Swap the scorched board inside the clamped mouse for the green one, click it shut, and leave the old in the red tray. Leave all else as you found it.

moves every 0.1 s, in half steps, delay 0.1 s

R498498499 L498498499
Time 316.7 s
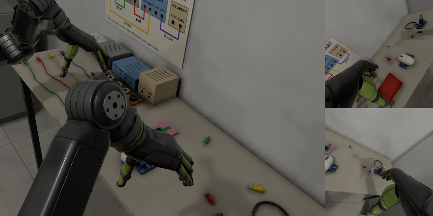C537 R509611341500600500595500531096t515488623i521606624m504606625r487607622l472604602e464603272 L460611430500600500405500469096t515512623i521394624m504394625r487393622l472396602e398615462

B503503502
B512510508
B523519515
B532527521
B540534526
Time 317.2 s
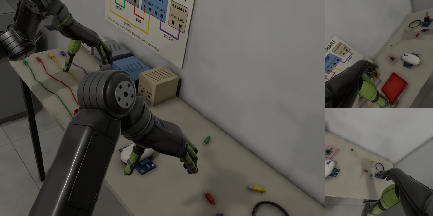C537 R513610351500600501594499534096t515488623i521606624m504606625r487607622l472604602e469603280 L461611439500600501406500466096t515512623i521394624m504394625r487393622l472396602e399615468

B545538530
B546540531
B543538529
B538533526
B530526521
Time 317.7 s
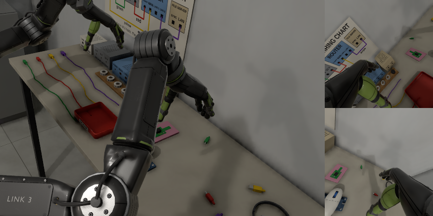C537 R527611397500600500590500544096t515488623i521606624m504606625r487607622l472604602e490603318 L466612478500600500410500456096t515512623i521394624m504394625r487393622l472396602e400615498

B521518514
B510508506
hold
hold
hold
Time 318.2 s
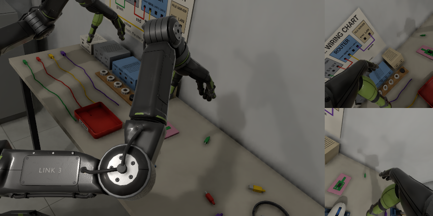C537 R530610410500600500588500547096t515488623i521606624m504606625r487607622l472604602e497603334 L465611488500600500412500453096t515512623i521394624m504394625r487393622l472396602e400615510

hold
hold
hold
hold
hold
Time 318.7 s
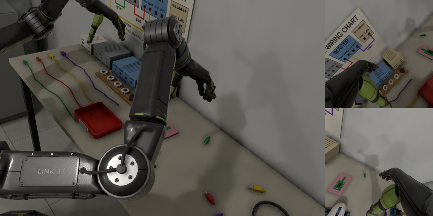C537 R530611410500600500588500547096t515488623i521606624m504606625r487607622l472604602e497603334 L466612489500600500412500453096t515512623i521394624m504394625r487393622l472396602e399615510

R499498499
Ri498500500m500487500r500495501
Ri496500500m500461491r500472499l501485506
Ri495500500m501443468r501440477l505454502
Rm502453453r502441452l507436478 L499498499
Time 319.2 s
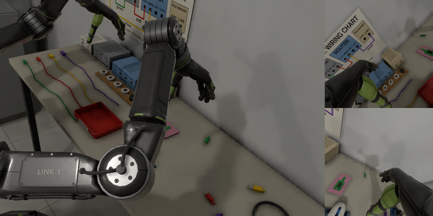C537 R530611410500600500588500547090t515488623i518605624m504580622r487589622l472596606e497603335 L465611489500600500412500453096t515512623i521394624m504394625r487393622l472396602e399615510

Ri498500500m502476459r504465447l506452454
Rm501494478r502491466l504479458
Rl501499476
hold
Rr500500499
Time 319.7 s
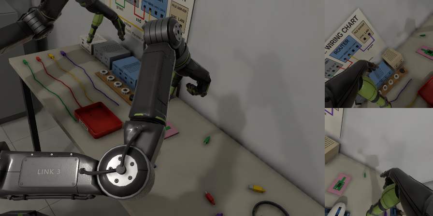C537 R530611410500600500588500547072t515488623i516605624m506544575r490540567l478538562e497603335 L466611489500600500412500453096t515512623i521394624m504394625r487393622l472396602e399615510

hold
R497500500503504503500
R496500501506508506500
R494502503507510507500
R494504503510512507500
R494506506511514509500e500502497
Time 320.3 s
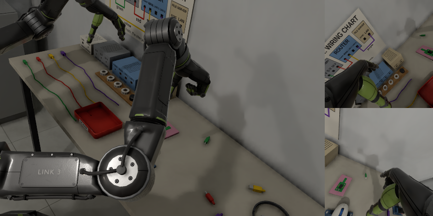C537 R529611411497600503590501544072t515488623i516605624m506544575r490540566l478539560e497603335 L466612489500600500412500453096t515512623i521394624m504394625r487393622l472396602e399615510

R493508507514518512500e500500497
R493508507515522516500e500502497
R494508508517526517500e500502497
R493508510518528519500
R493510510520530520500
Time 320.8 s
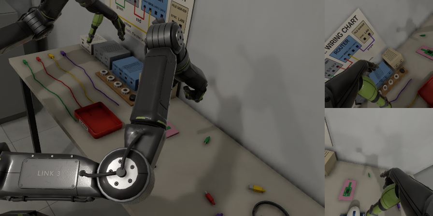C537 R528614414487597518596508526072t515488623i516605624m506544575r490540566l478539560e497604334 L465611489500600500412500453096t515512623i521394624m504394625r487393622l472396602e400615510

R491512511522534523500e501506499
R491510511522538526500e500506494
R493510510522540526500e500506494
R494512508522542529500e501508499
R496512510521544530500e501508501
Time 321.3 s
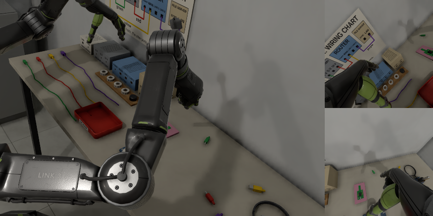C537 R525617418476587543596527497072t515488623i516605624m506544575r490540566l478539560e498606333 L465612489500600500412500453096t515512623i521394624m504394625r487393622l472396602e399615510

R497512508522548531500e500508494
R496514507522552534500e500508494
R496516504521552536500e501510499
R496516504519554537500e500510494
R497518503518556538500e500510494
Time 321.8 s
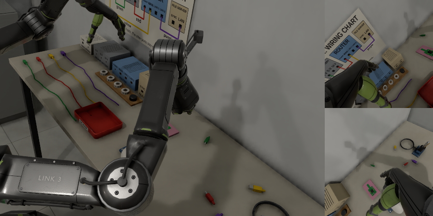C537 R525620421478568570574558466072t515488623i516605624m506544575r490540566l478539560e498609331 L465611489500600500412500453096t515512623i521394624m504394625r487393622l472396602e400616510

R499520501516558540500e500510494
R497520500515560541500e500508497
R496522496514562540500
R496524493512562541500
R494524491509562544500
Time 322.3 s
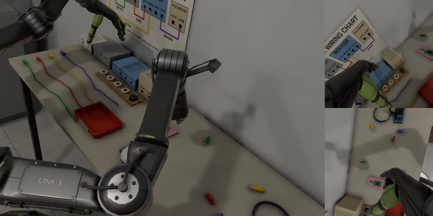C537 R525626422500552585522583449072t515488623i516605624m506544575r490540566l478539560e498611330 L466612489500600500412500453096t515512623i521394624m504394625r487393622l472396602e400616510

R493524490508564545500e500506497
R490526490506564544500e499504490
R487526487504564544500
R486528486501562544500
R485530484499562545500
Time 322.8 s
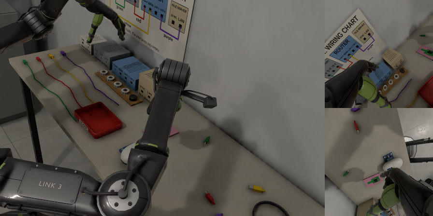C537 R525632420527552581464584459072t515488623i516605624m506544575r490540566l478539560e498614328 L466611489500600500412500453096t515512623i521394624m504394625r487393622l472396602e399615510

R482526484498560544500
R479524484497558542500
R478524486494556542500
R475522485492556541500
R473520487491554539500
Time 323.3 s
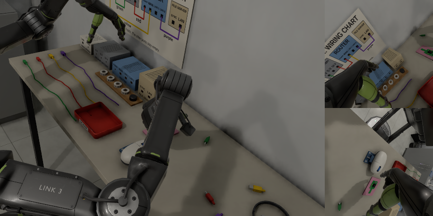C537 R520642415543570556417555495072t515488623i516605624m506544575r490540566l478539560e497617327 L465611489500600500412500453096t515512623i521394624m504394625r487393622l472396602e399615510

R473518487491552539500
R473516487490548538500
R473514490490546535500
R475510491490544532500
R475508491490540532500
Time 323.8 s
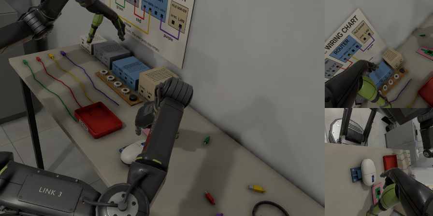C537 R513648411535589529409525534072t515488623i516605624m506544575r490540566l478539560e497619325 L466611489500600500412500453096t515512623i521394624m504394625r487393622l472396602e399615510

R476508493488536531500
R477506494488534528500
R479504495490530524500
R480502494491526522500
R482502495491524520500
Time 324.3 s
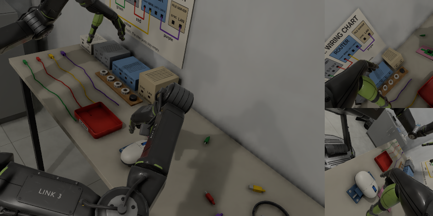C537 R507650408516598510422507562072t515488623i516605624m506544575r490540566l478539560e497620324 L466612489500600500412500453096t515512623i521394624m504394625r487393622l472396602e399615510

R486500497491520517500
R489500497494516514500
R490500498494514511500
R492500497496510507500
R493498498497506506500
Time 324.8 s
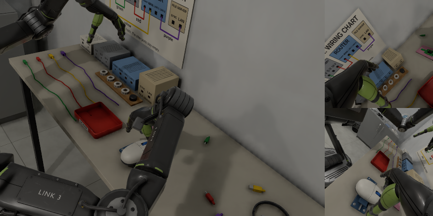C537 R503651408503600502433500574072t515488623i516605624m506544575r490540566l478539560e497621323 L466612489500600500412500453096t515512623i521394624m504394625r487393622l472396602e399615510

hold
hold
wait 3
R499496499
hold
R497496500
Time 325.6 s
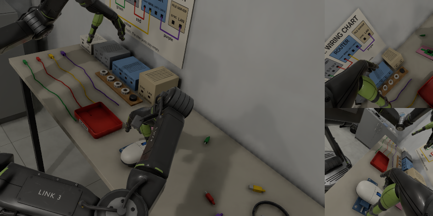C537 R502651407500600500436500576072t515488623i516605624m506544575r490540566l478539560e497621323 L466611489500600500412500453096t515512623i521394624m504394625r487393622l472396602e399615510

hold
hold
R499508499t500504501i500496501
R499522499t500512501i499489501
R499536499t500511501i500488501
R497542500t500513500i500487500
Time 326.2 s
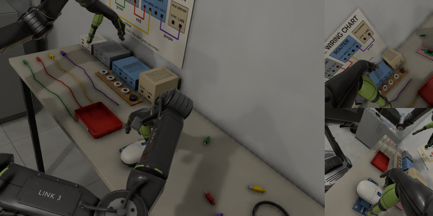C537 R502653407500600500435500576065t515492624i515600625m506544575r490540566l478539560e497622323 L465611489500600500412500453096t515512623i521394624m504394625r487393622l472396602e399615510

R497534500t500506501i500494501m500500499r500500499l500500499
R500522500t501522500i501479500m500500497r500500498l501500498
R499510499t500509500i500492500m500500499r500500499l500500499
Rt501520498i501480498m500500498r500501498l501501498
Rt499494499i499508499m500500502r500500501l500500501
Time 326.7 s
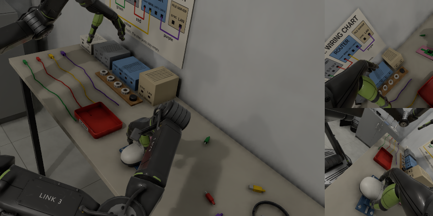C537 R502661407500600500436500576037t516511625i516581626m506544573r490540565l479539559e496625322 L466612489500600500412500453096t515512623i521394624m504394625r487393622l472396602e399615510

Rt500493499i500509499
Rt500492499i500510499
Rt500499500i500499500
Rt500507500i500493500
Rt500503501i500496501
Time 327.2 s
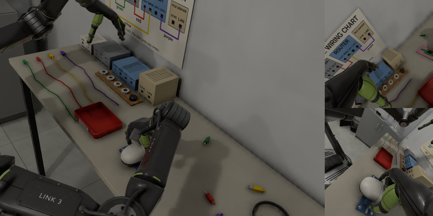C537 R502661407500600500436500576047t515504624i515589625m506544574r490540566l478539560e496625322 L466611489500600500412500453096t515512623i521394624m504394625r487393622l472396602e399615510

Rt500507500i500494500m500500499r500501499l500500499
Rt500511500i500490500m500500497r500500497l501500497
Rt501515499i501486499
Rm500500497r500500497l501501497
Rt501514499i501487499m500500497r500500497l501501497
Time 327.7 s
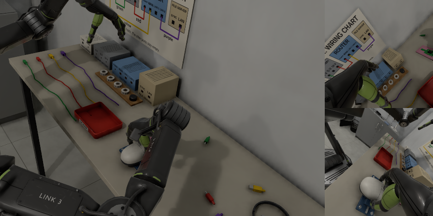C537 R502661407500600500436500576037t515511624i515581625m506544573r490540564l479539558e496625322 L466611489500600500412500453096t515512623i521394624m504394625r487393622l472396602e399615510

R497496500m500500497
R497492500m500500497r500500497l500500498
R497490500m500500497r500501497l500500498
R497482500
R497468497m500500497r500501498l500501498
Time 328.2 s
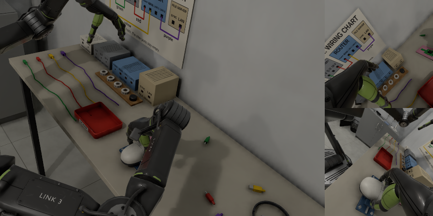C537 R502661407499600500436500576036t515511625i515580626m506544568r490540560l479540554e496625322 L466612489500600500412500453096t515512623i521394624m504394625r487393622l472396602e399615510

R504458490501502499500
R514454480500506500500m500500497r500501498
R533460459500510500500
R553474434500514500500m500501498l500501499
R563492422500518500500r499501499
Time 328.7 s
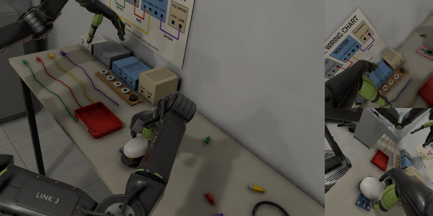C537 R505651403500600500439500579036t515511625i515580626m506544564r490542557l478541552e496621319 L465611489500600500412500453096t515512623i521394624m504394625r487393622l472396602e399615510

R562510420500520500500
R552534433499520501500
R540558453499518501500
R523564472499512499500
R507556487499508499500
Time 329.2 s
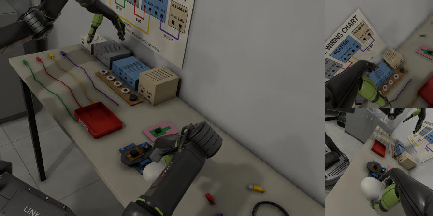C537 R521657385499600501453499588037t515511625i515580626m506545563r490542556l478542551e491623307 L466611489500600500412500453096t515512623i521394624m504394625r487393622l472396602e399615510

R499542496
R497528500
R499514501
R499506501
hold
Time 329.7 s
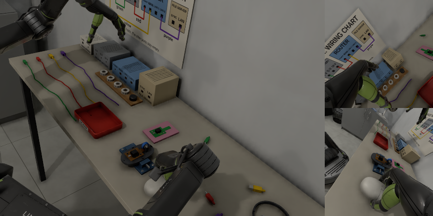C537 R522668383499600500457500590037t515511625i515580626m506545563r490542556l478542551e490627305 L466611489500600500412500453096t515512623i521394624m504394625r487393622l472396602e399615510

hold
R497498500t500510499i501492499
R499496499t500503500i500498500
R499486499t500499500i500501500
R497472500t500496500i500503500
R493448507501496499500t500494500i500506500m500500501
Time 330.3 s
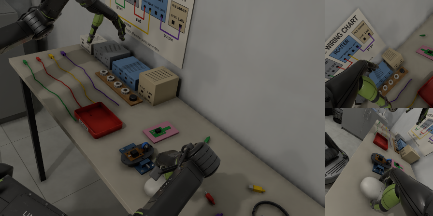C537 R522666383499600500457500590039t515510625i515582626m506545563r490542556l478542551e490626305 L466612489500600500412500453096t515512623i521394624m504394625r487393622l472396602e399615510

R488432520500492500500t500494500i500507500m500499505r500498503l500498504
R475438549500486500500t500497500i500504500m500498507r500498506l500499503
R462454576500480500500t500500499m500498508l501498506
R452472586500478500500t500501500m500500506
R452484583500478500500m500501504r500500502l501499504
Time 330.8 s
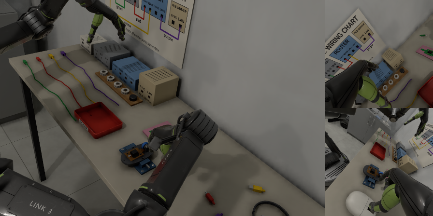C537 R516652395500600500446499584045t515505624i515588626m506543571r490540562l478540556e494622314 L466611489500600500412500453096t515512623i521394624m504394625r487393622l472396602e399615510

R459492570500482500500m500501503r500500502
R469496555500488500500r500500502l500500502
R478498535501494499500r500500502
R484498521r500500502
R491498511
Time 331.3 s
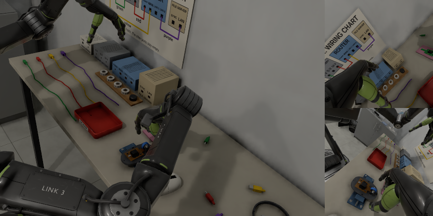C537 R508651410500600500436500577046t515505625i515588626m506544574r490540564l478539559e497622328 L466612489500600500412500453096t515512623i521394624m504394625r487393622l472396602e399615510

R497498503500500500500
hold
hold
R499508499t500504500i500495500
R497518500t500510500i500489500
R499522499t500510500i500489500
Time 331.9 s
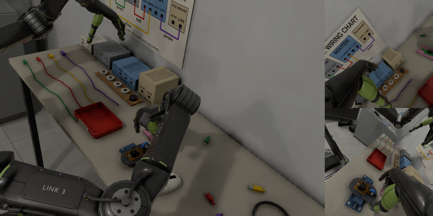C537 R507652412500600500436500577045t515506625i515587626m506544574r490540566l478539560e498622329 L465611489500600500412500453096t515512623i521394624m504394625r487393622l472396602e399615510

R500520500500498500500t500509500i500488500
Rt500509500i500488500
Rt500509500i500494500
R499498499t500509500i500495500
Rt501509498i502487497m500500499r500500499l501500499
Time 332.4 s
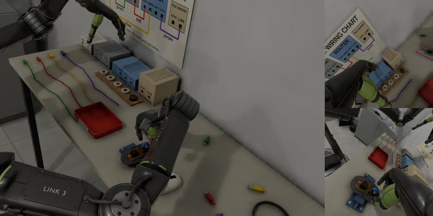C537 R507656412500600500435500576021t515521625i515570626m506544574r490540566l478539560e497624329 L466612489500600500412500453096t515512623i521394624m504394625r487393622l472396602e399615510

Rt500504500i500494500m500499500r500500501l501500500
Rt500504500i500496500m500500501
Ri499500501m500500501r500500501
R497498497t500504500i500496500
Rt500505500i500495500
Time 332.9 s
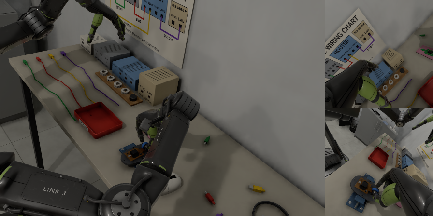C537 R507656412500600500435500576009t515529625i516563625m506543575r490540566l479539560e497624329 L466611489500600500412500453096t515512623i521394624m504394625r487393622l472396602e399615510

Rt499505500i500495500
Rt500505500i501495500
Rt500505500i501495500
Rt500505500i500499500
Rt500503499i500496499m500500499
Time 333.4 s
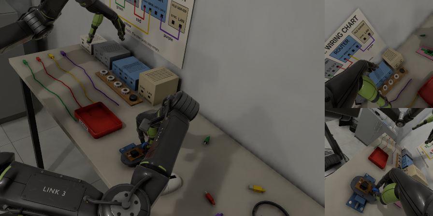C537 R507656412500600500435500576001t515535625i516557626m506543575r490540566l479539560e497624328 L465611489500600500412500453096t515512623i521394624m504394625r487393622l472396602e399615510

R499498499t500503498i500495498m500500497r500500498l500500498
R499488499t500504498i501493498r500500497
R501476499t500504499m500500497l500500498
R520470506i501495499m500500497r500501498l500501498
R545470515
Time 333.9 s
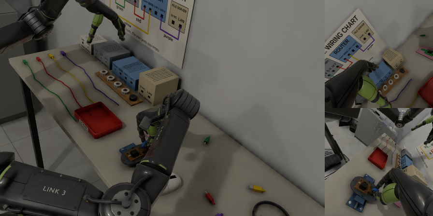C537 R507655411500600500435500576000t515536624i516555626m506543572r490540564l479539558e498623329 L466612489500600500412500453096t515512623i521394624m504394625r487393622l472396602e399615510

R562494521
R569526522
R551550515
R523556506
R507548502
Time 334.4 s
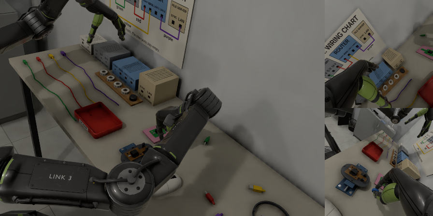C537 R521655416499600500435499576000t515536625i516555626m506544570r490541563l479540556e499622341 L466612489500600500412500453096t515512623i521394624m504394625r487393622l472396602e399615510

R504532501
R501516501
hold
hold
Rt501504499i500496499r500500499
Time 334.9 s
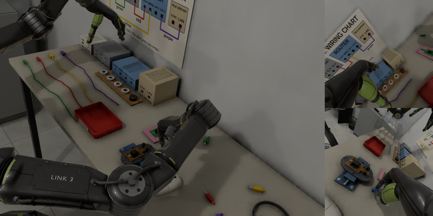C537 R523665417500600500435500576000t515536625i516555626m506544570r490541563l479540556e498625342 L465611489500600500412500453096t515512623i521394624m504394625r487393622l472396602e399615510

Rt500502500i500499500
Rt500499500i500501500r500500501
Rt500497500i500503500r500500501
R500490497t500495500i500505500
R499476496t500489499i499513499m500500502r500500501l500500501
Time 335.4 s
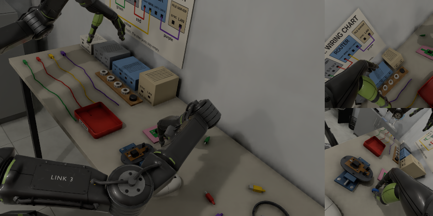C537 R523664417500600500435500576001t514534625i516556626m506544569r490541563l479540556e498625342 L465611489500600500412500453096t515512623i521394624m504394625r487393622l472396602e399615510

R487458493t500492500i499510500r500500502l500500502
R472448485t500496500m500500502
R445454472i499502500m500500502r500500502
R423468461m500500502l500499501
R416488453m500500502e490498421
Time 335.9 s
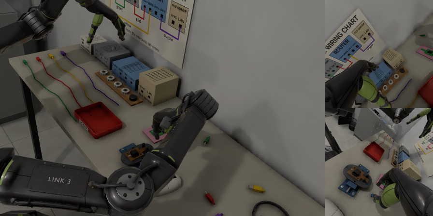C537 R519656415500600500435500576015t514526625i515567626m506544572r490541565l478540558e498622335 L466612489500600500412500453096t515512623i521394624m504394625r487393622l472396602e399615510

R420506455e486506425
R441524468m500500501l501500501
R463532482
R482530493
R493520498
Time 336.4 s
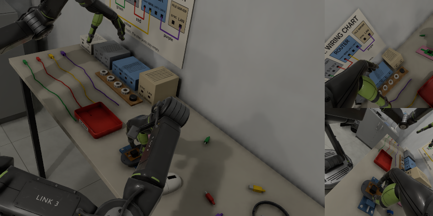C537 R500658405500600500435500576014t515526625i515568626m506543574r490541566l479539559e495624319 L465611489500600500412500453096t515512623i521394624m504394625r487393622l472396602e399615510

R497510500
hold
hold
R497498500t500506500i501489500
R497496503
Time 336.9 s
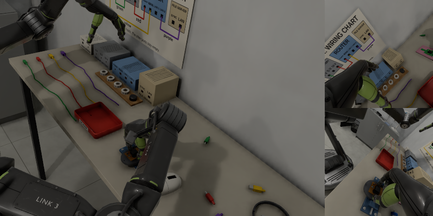C537 R499661404500600500435500576014t515526625i515568625m506543574r490541566l479539560e495625319 L465611489500600500412500453096t515512623i521394624m504394625r487393622l472396602e400615510

R497496503t501506500i501493500
Ri500499499
Rt502517494i503481493m500500499r500500499l500500499
Rt502516494i503480493m500500497r500500497l500500497
Rt501510497i503485496
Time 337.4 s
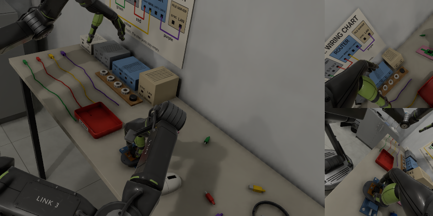C537 R499660405500600500435500576005t515533625i515562626m506543574r490541566l479539560e495625319 L465611489500600500412500453096t515512623i521394624m504394625r487393622l472396602e399615510

Rt501510497i502489497m500500497r500500497
R500496500t501511496i502489496m500500498l500500499
R500492500t501513496i502488496m500500498
R499484499t501514496i502486495l500501499
R497478497
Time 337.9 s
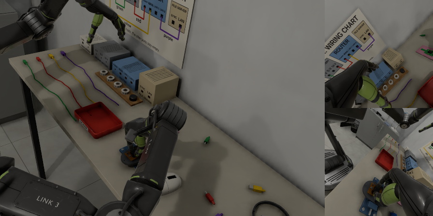C537 R499660405500600500435500576002t516534624i516558625m507544570r490541562l479539556e495625319 L465612489500600500412500453096t515512623i521394624m504394625r487393622l472396602e399615510

R489478491t501515495i502483494m500500499r500501499
R480478486t502518494i503482493r500501498l500500499
R478472483t502520493i504480492m500500498
R478466486t502521492r500500498l500500498
R473468507t502521492i501478490m500501498
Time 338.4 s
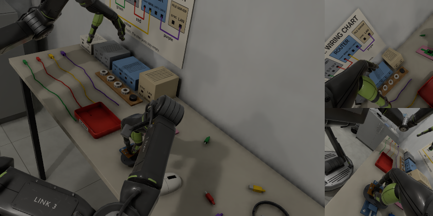C537 R496654403500600500435500576001t515534624i519557626m507544568r490541560l478540555e495623317 L466611489500600500412500453096t515512623i521394624m504394625r487393622l472396602e400615510

R466476533t506522491i495478489m500501498r500501498
R450486557t510521492i496476488m500501498l500501498
R438494571t513522492i502477490m500500497r500501498
R434498578t511521492i503480491r499501498
R431500581t507519493i503483493m500500498l501501499
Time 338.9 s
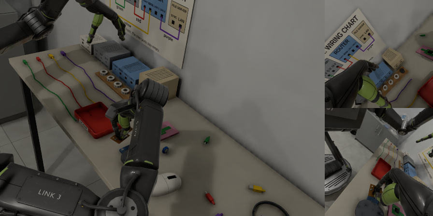C537 R485649413500600500435500576002t514534624i516556625m507545565r490542558l478541552e497620325 L466612489500600500412500453096t515512623i521394624m504394625r487393622l472396602e400615510

R430496580t502516495i503486495
R431496578t500514496i501486495r500500499
R440500573l500500499
R447508563t499514496i501486495
R458518549t499513496i502488496
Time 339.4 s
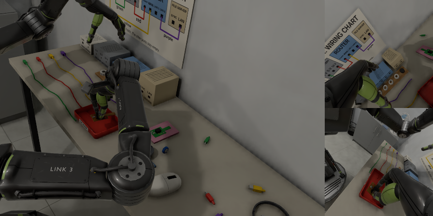C537 R467649435500600499435500576002t519534625i516557626m507545563r490543556l478542551e498618347 L465612489500600500412500453096t515512623i521394624m504394625r487393622l472396602e400615510

R468524536t500512496
R480524520t500510496i502489496
R490518507t500510497i502490497
R497510500
Rt500516495i502486495
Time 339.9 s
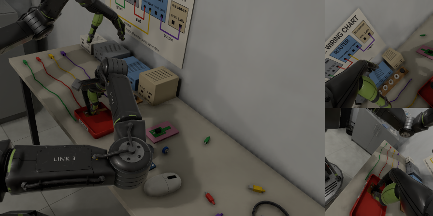C537 R460655444500600500435500576003t517533624i516557626m507545563r490543556l478542551e497620356 L465612489500600500412500453096t515512623i521394624m504394625r487393622l472396602e400615510

Rt501517494i503483493
Rt501516495
Rt501515495i503484494
Rt501516495i501483494
Rt501517494i501482493
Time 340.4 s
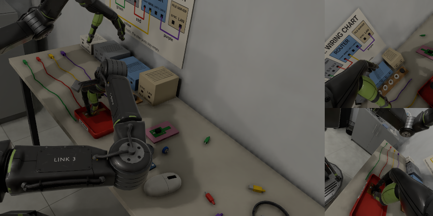C537 R460655444500600500435500576002t517534624i518557626m507545563r490543556l478542551e497621356 L465612489500600500412500453096t515512623i521394624m504394625r487393622l472396602e399615510

R500498497
Rt502515495i503484494
Rt501514496i502485495
Rt501513496i502486495
Rt501512496i502487495
R500504497501500499500t501511497i502488496
